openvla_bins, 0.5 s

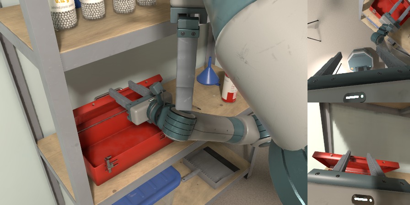R -98 -42 881, -62 -37 69, 78 -37 50, 60. L 52 -40 479, 1 82 58, 10 -58 81, 128. Camera 1336, -1 -82 -58

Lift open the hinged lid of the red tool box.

95 93 153 123 130 125 111 128 128 128 128 128 128 255
